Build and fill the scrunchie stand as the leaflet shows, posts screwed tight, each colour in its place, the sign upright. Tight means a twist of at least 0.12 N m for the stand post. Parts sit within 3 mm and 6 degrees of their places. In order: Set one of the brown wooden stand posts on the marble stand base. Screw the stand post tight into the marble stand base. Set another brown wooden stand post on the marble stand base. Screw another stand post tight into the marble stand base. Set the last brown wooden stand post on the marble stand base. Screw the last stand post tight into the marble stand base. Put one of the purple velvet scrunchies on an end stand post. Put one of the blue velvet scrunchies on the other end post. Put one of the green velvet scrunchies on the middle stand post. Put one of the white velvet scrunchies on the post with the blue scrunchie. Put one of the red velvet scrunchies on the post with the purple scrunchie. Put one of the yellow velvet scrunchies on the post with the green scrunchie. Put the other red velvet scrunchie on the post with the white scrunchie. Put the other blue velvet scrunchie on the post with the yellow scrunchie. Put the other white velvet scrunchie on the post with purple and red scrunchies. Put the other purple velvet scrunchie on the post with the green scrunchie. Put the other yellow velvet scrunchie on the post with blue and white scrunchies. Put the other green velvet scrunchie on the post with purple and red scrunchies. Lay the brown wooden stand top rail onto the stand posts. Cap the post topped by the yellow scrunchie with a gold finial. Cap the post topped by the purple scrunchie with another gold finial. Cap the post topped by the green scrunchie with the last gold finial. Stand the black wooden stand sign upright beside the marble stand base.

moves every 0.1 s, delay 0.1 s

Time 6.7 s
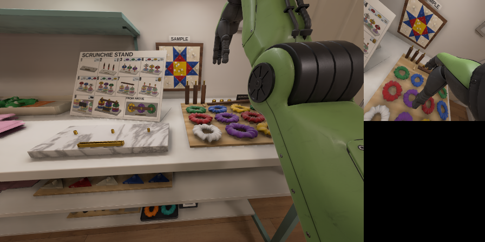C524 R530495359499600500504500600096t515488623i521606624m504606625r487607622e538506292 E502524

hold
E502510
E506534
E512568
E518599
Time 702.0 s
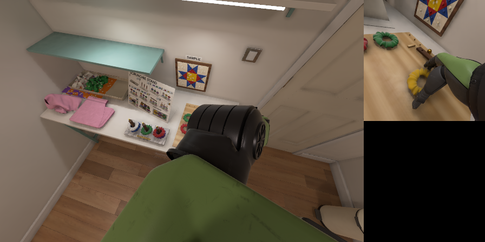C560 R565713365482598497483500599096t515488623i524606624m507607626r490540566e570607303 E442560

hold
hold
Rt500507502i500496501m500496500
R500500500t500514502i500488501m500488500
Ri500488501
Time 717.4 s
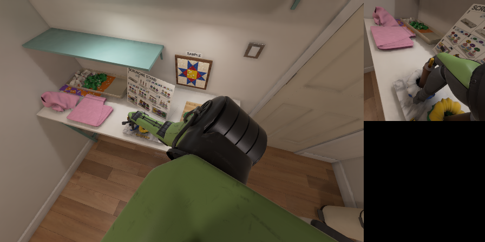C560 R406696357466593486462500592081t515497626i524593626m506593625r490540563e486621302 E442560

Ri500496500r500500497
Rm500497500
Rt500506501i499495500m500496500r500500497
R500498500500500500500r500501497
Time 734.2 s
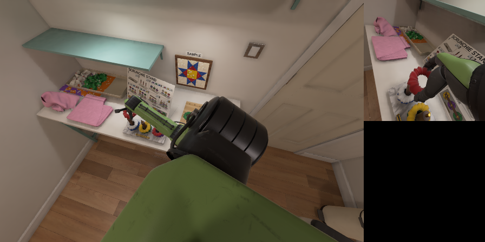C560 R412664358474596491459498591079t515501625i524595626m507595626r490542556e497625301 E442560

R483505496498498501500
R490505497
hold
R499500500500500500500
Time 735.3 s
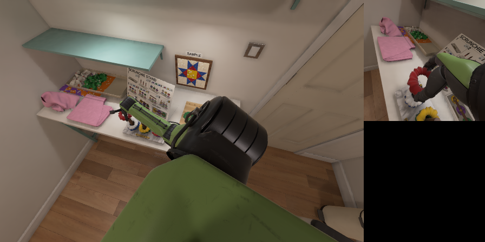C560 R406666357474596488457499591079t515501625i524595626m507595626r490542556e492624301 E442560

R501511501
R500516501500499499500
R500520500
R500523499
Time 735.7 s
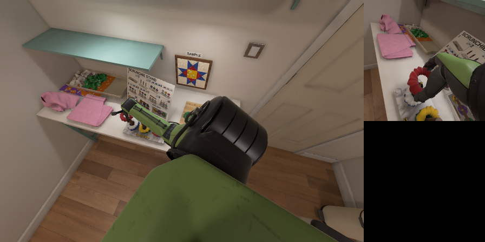C560 R407672358475596488456500590079t515501625i524595626m507595626r490542556e492624301 E442560

R500525498500499501500
R500524499
R500524500
R500523500500499500500
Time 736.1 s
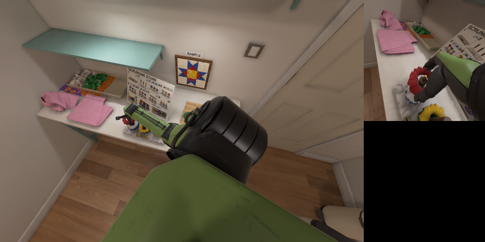C560 R407683357475596487456500590079t515501625i524595626m507595626r490542556e490623300 E442560

R499523500
R499518500
R500512500
R501505500
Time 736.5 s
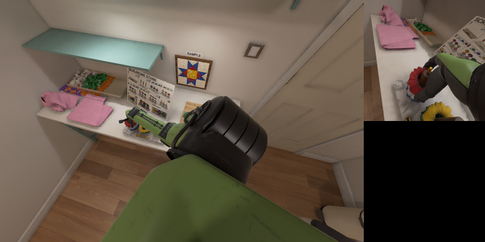C560 R406691357475596487455500589079t515501625i524595626m507595626r490542556e488622301 E442560

hold
hold
Rt500505500i500498500m500496500
Rt500499500i499500500m500499500
Rt500499500i500502500m500502500
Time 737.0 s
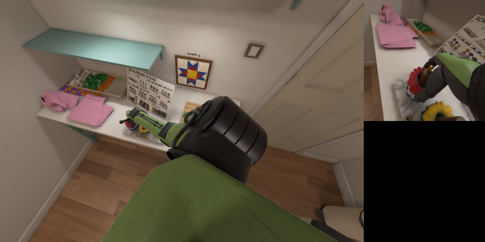C560 R407691357475596487455500589080t515500625i524595626m507595625r490542556e488622301 E442560

Rt500498500i500503500m500503500
Rt500497500i500504500m500504500
Rt500492499i500507499m500508500r500499502
Rt500491499i500506499m500509500r500499505
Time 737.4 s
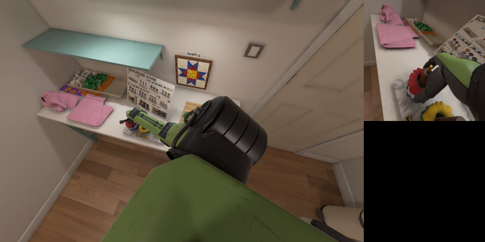C560 R407691357475596487455500589087t515497624i524599626m507598626r490542556e488622301 E442560

Rt500493499i500505499r500498506
Rr500499506
Rr500499505
hold
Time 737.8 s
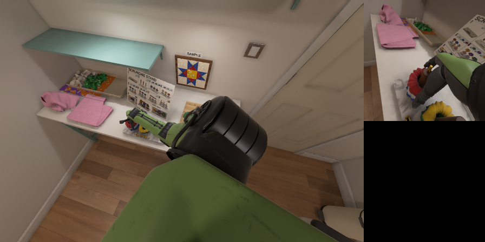C560 R407691357475596487455500589096t515488623i524604625m507606626r490540563e488622301 E442560

hold
R500496500
R500490499
R500484500
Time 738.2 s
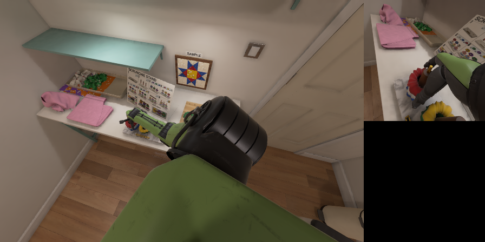C560 R407690357475596487455500589096t515488623i524604625m507606626r490540566e489623301 E442560

R501479500500501500500
R501474500
R501472500500501500500
R500474500
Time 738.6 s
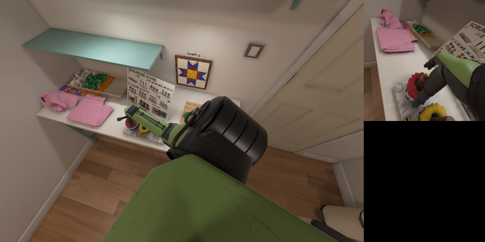C560 R407680357474596488456500590096t515488623i524604625m507606626r490540566e492624300 E442560

R499479499500501500500
R501485499500502502500
R505491498500503503500
R512496496500503503500
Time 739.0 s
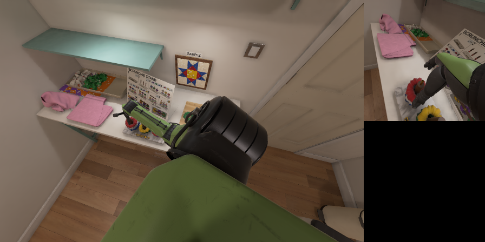C560 R408672357472595488458499591096t515488623i524604625m507606626r490540566e494625300 E442560

R517498494500503502500
R523499492500503501500
R528500490500504501500
R532502490499505501500
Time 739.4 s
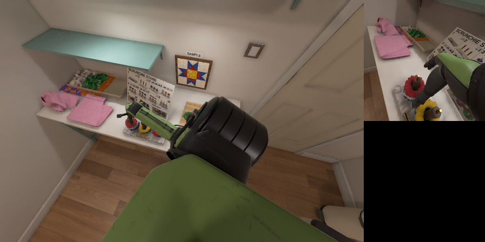C560 R416671354469595490462498593096t515488623i524604625m507606626r490540566e505629296 E442560

R533502491499505501500
R529503491499504500500
R524503493499504500500
R514502495499504501500
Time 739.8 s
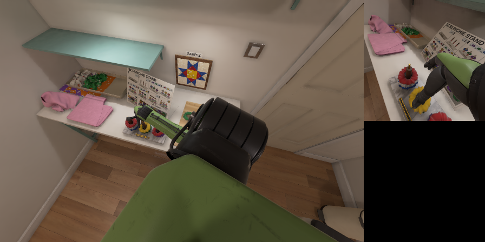C560 R428672351468594490469499595096t515488623i524604625m507606626r490540566e517631294 E442560

R506501498499503502500
R502501499
hold
hold
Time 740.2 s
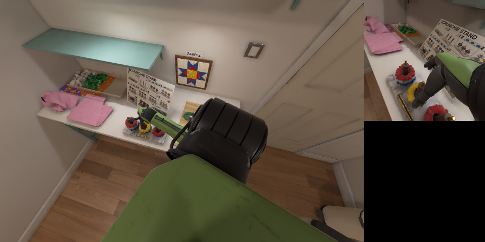C560 R432672350465593490472500596096t515488623i524604625m507606626r490540566e520631293 E442560

hold
R499504500
R499509500
R500515500500499500500
R500520500
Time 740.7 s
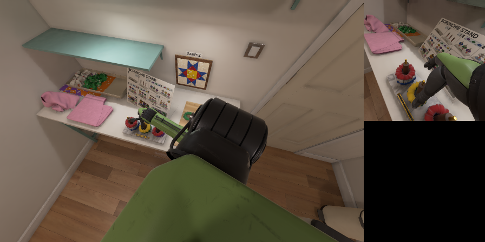C560 R431675350465593490472500596096t515488623i524604625m507606626r490540566e519631293 E442560

R500523500500499500500
R500523500500499500500
R500523501500499500500
R500523501500499500500
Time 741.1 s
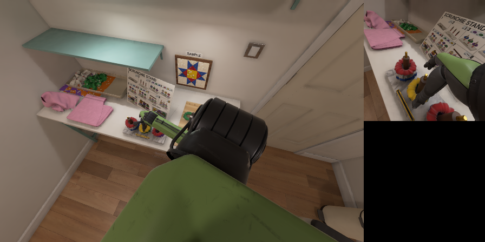C560 R431685350466593489470500595096t515488623i524604625m507606626r490540566e518631292 E442560

R500522501500499500500
R500521500500499500500
R500517500500499500500
R500512500
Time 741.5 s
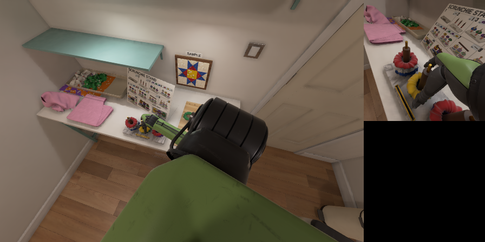C560 R431694350466593488468500595096t515488623i524604625m507606626r490540566e515631292 E442560

hold
hold
R500500500
hold
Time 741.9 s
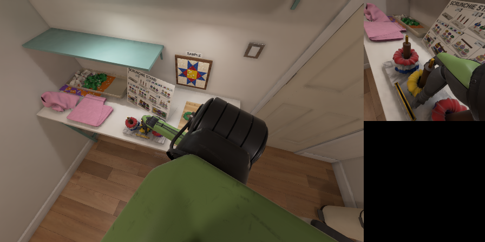C560 R431696350466593488468500595096t515488623i524604625m507606626r490540566e514631292 E442560

Rt500504501i500496501m500496500
Rt500511501i500489500m500488499
Ri500490500m500489500
Rt500505500m500495500
Ri500503499m500499500
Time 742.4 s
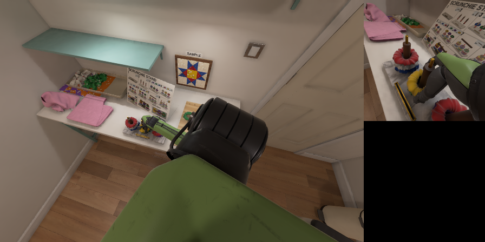C560 R431696350466593488468500595083t515497624i523594625m507596625r490540566e514631292 E442560

Rt500504501i500501501m500498500
Rt500510501i500498501m500495500r500500497
Rt500511501i500495501m500494500
Rt500509501m500493500r500500497
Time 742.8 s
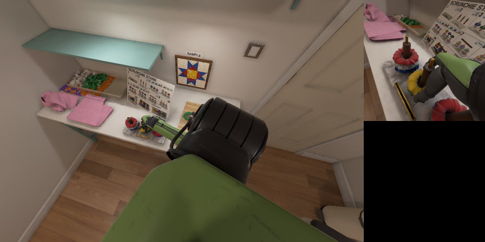C560 R431696350466593488468500595080t515500625i524595626m507596625r490540563e514631292 E442560

Rr500500497
hold
Rr500500497
hold
Rr500501497
R500498500
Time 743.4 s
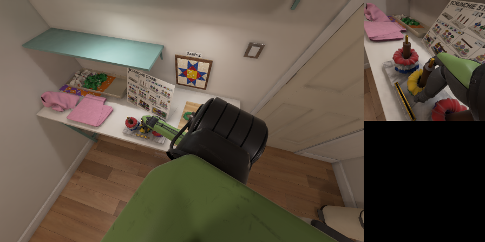C560 R431696350466593488468500595080t515499625i524594626m507595625r490540559e514631292 E442560

R501496500
R502497500r500501498
R503499501
R502501501
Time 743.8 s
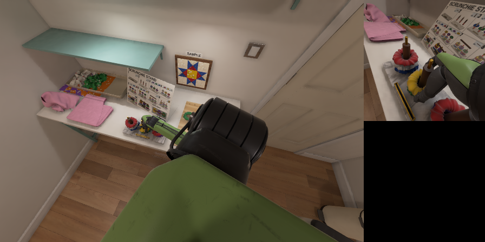C560 R432695350466593489468500595080t515499625i524594626m507595625r490542556e515631292 E442560

R501502501500500500500r500502499
hold
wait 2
Rt500504500i500498500m500497500
Rt500501500i500499500m500499500
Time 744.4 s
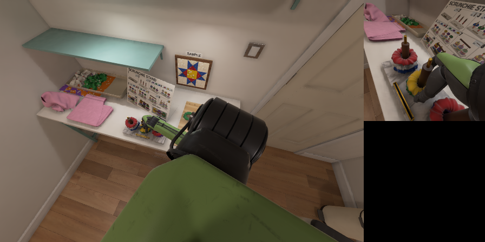C560 R432696351466593489468500595080t515499625i524594626m507595625r490544555e515631292 E442560

Rt500498500i500502500m500502500
Rt500498500i500503500m500503500
Rt500497500i500505500m500504500
Rt500493499i500508499m500509500r500499503
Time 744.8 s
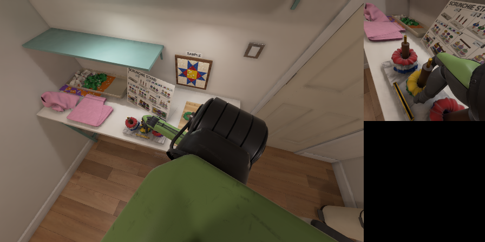C560 R432696351466593489468500595085t515497624i524596626m507597625r490544555e515631292 E442560

Rt500492499i500507499m500509500r500497506
Ri500505499r500497507
Rt500497499i500502499r500498507
hold
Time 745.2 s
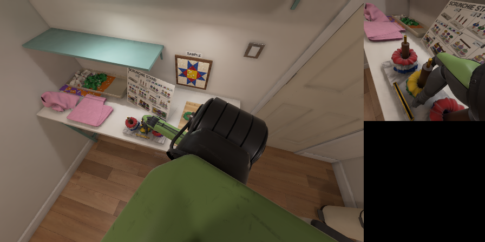C560 R432696351466593489468500595096t515489623i524605625m507606625r490541562e515631292 E442560

Rr500500503
Ri500503499
Rr500500501
hold
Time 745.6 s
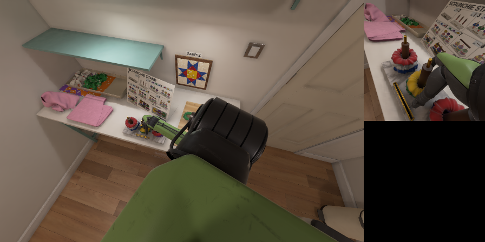C560 R432696351466593489468500595096t515488623i524602625m507606625r490540565e515631292 E442560

hold
hold
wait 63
R500495500
R500489500
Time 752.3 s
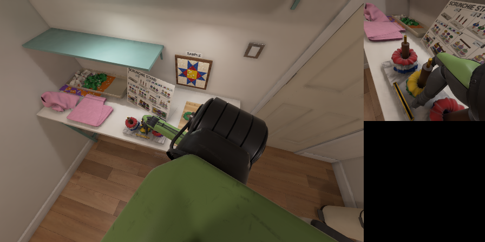C560 R432695351466593489468500595096t515488623i524604625m507606625r490540566e516631292 E442560

R500482500500501500500
R500477499
R500470499500502500500
R500467499500502500500
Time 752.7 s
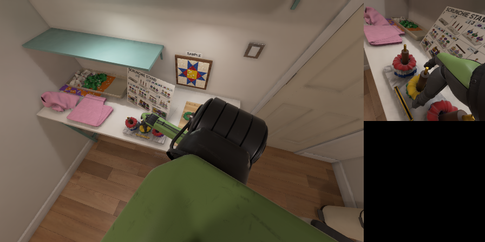C560 R432685351466593490470500595096t515488623i524604625m507606625r490540566e519631292 E442560

R500469499500502500500
R500474498
R500480499500501500500
R499486500500501500500
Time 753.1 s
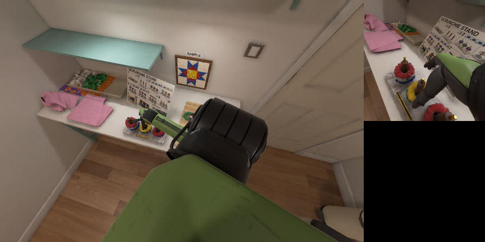C560 R432674350465593490472499596096t515488623i524604625m507606625r490540566e521631293 E442560

R499493500
hold
hold
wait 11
R500495500500501500500
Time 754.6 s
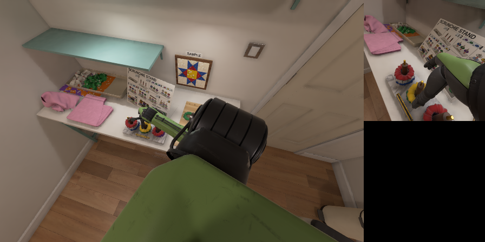C560 R432672350465593491473500596096t515488623i524604625m507606625r490540566e520631293 E442560

R500491500
R501494500501501503500
R502499499502501507500
R505502498503500510500
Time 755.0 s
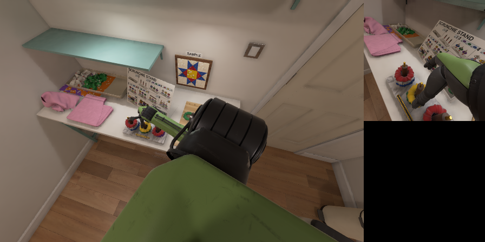C560 R433670350462592492474498597096t515488623i524604625m507606625r490540566e523631293 E442560

R510502497504500512500
R521504495504499512500
R532506492504498512500
R541509489504496509500
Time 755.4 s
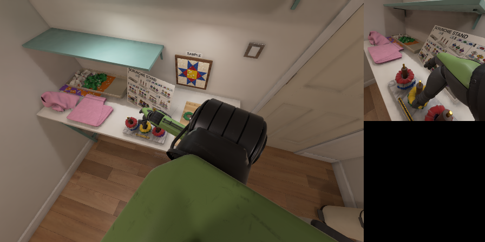C560 R438671349448585496474488596096t515488623i524604625m507606625r490540566e538629290 E442560

R546511488503494506500
R547512488503493503500
R547513488502492500500
R546513489502491499500
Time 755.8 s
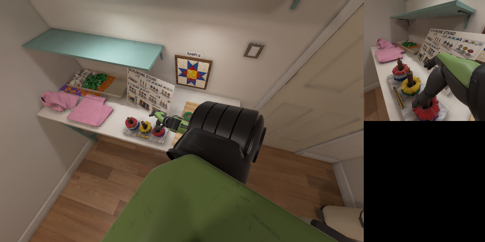C560 R457675344442581495467482593096t515488623i524604625m507606625r490540566e559621291 E442560

R547513491502490498500
R547513493502490497500
R548513494502489496500
R548513496502489496500
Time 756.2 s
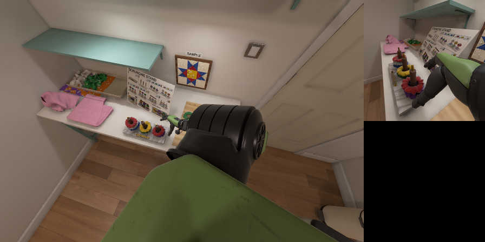C560 R477681340446583490453480586096t515488623i524604625m507606625r490540566e573609295 E442560

R549512497502488496500
R549510498501488496500
R549509498501489496500
R548509498501490496500
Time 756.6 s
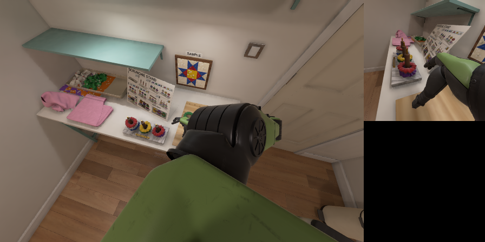C560 R499685339453587483438481576096t515488623i524604625m507606625r490540566e581597301 E442560

R548507498501491496500
R549505499501492496500
R549504499500493496500
R549503498500494496500
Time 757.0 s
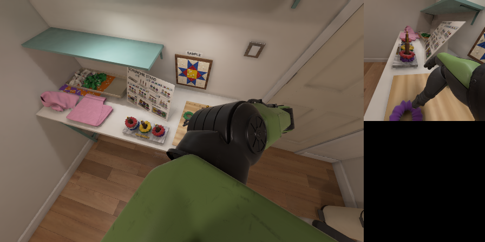C560 R520688338460589478428484567096t515488623i524604625m507606625r490540566e584590305 E442560

R549503498500496496500
R550504497500497496500
R551504495500498495500
R550504494500499495500
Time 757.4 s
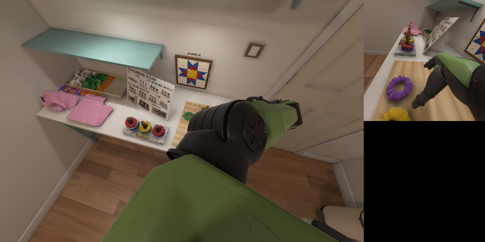C560 R541690337467591476423488563096t515488623i524604625m507606625r490540566e586587304 E442560

R549503494500500495500
R548503494500501495500
R547503495500502494500
R544502496501503494500
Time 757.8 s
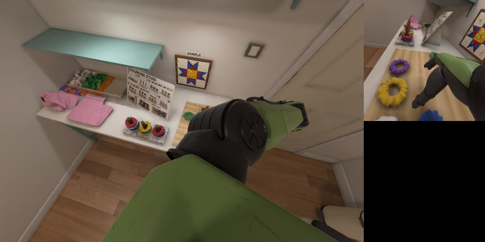C560 R562692335473594477423494563096t515488623i524604625m507606625r490540566e588586301 E442560

R539502497501503495500
R533501498501502495500
R527501498501502496500
R520500498501501497500
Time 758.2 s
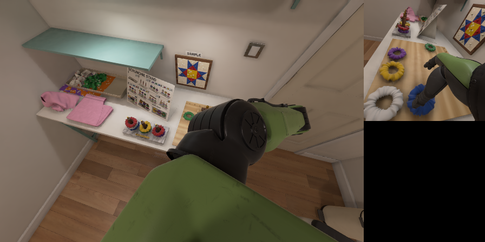C560 R579692334480596479425498566096t515488623i524604625m507606625r490540566e588587299 E442560

R512500499501501498500
R506500500
hold
hold
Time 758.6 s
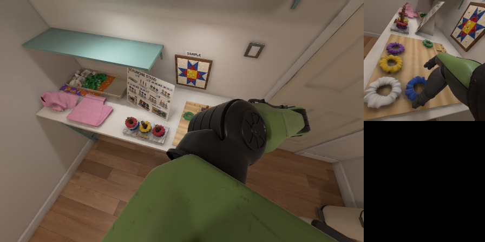C560 R583692333481596481426499567096t515488623i524604625m507606625r490540566e588588298 E442560

hold
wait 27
R500502500500501500500
R500504500500503500500
R501506499500505500500
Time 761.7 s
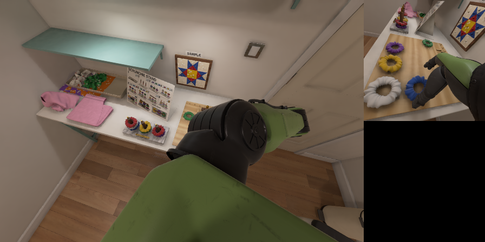C560 R583693333481596481427499569096t515488623i524604625m507606625r490540566e588589298 E442560

R501509499500506500500
R501512500500508500500
R501514500500509500500
R502515500500510500500
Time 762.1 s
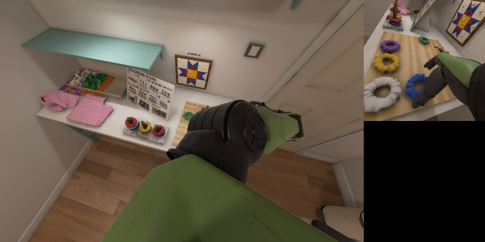C560 R584698333479596483435499576096t515488623i524604625m507606625r490540566e586594295 E442560

R501516500500510499500
R501515500500509499500
R501512500500507500500
R500509499500505500500
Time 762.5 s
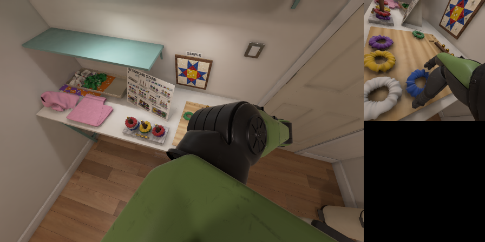C560 R584704333477596486446499584096t515488623i524604625m507606625r490540566e582600293 E442560

R499506499500504500500
R500504500
R500501500
hold
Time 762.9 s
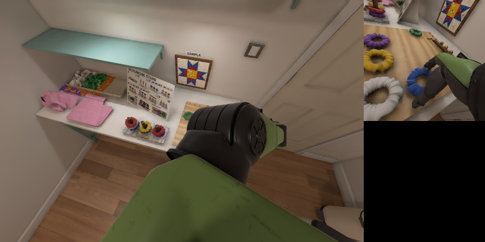C560 R584706333477596487449499586096t515488623i524604625m507606625r490540566e580602293 E442560

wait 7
Rt500502501i500499500m500499500
Rt500511502i500491501m500491500
Rt500510501i500489500m500488500
Rt500507501m500488500
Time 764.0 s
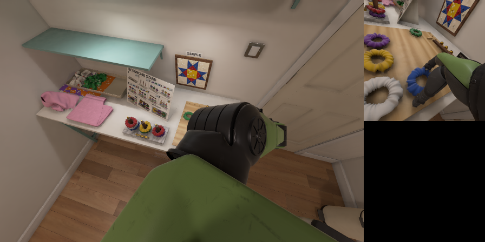C560 R584705333477596487449499586086t515496625i523595628m507599625r490540566e580602293 E442560

Ri500499498m500495500
Rt500503500i500506499m499500500
Rt500508501i500504501m500499500r500500499
Rt500511501i500500501m500496500r500500497
